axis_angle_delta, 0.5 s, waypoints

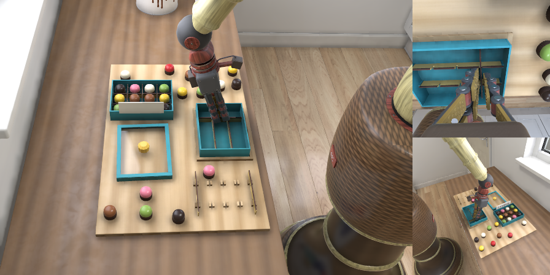R 504 -112 828, -30 -3 -95, 12 -99 0, 8. Base. Camera 572 798 1722, -3 -68 -74, -100 -4 7

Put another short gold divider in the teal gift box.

position: 0.6 0.2 1.8; rotation: 0.02 0.18 0.98 0.5; gripper: 1.3
base: 0.0 0.0 0.0
